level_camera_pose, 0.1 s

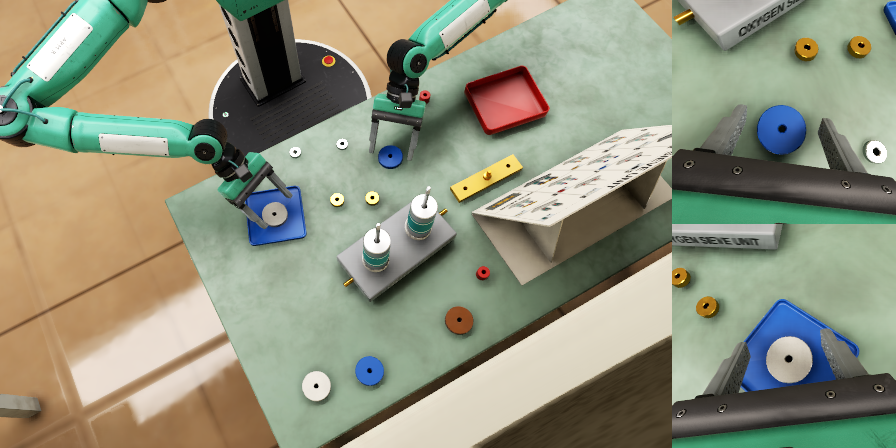R -186 1101 463, 54 74 -39, -59 0 -81, 78. L 77 1119 608, -16 74 -65, -97 1 24, 78. Base. Camera 1155, -4 93 36, 100 5 0
R453775366554574461441500419078 L519780402484574435403501524078 B500500500

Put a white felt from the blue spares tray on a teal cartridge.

R453778366554574461441500419078
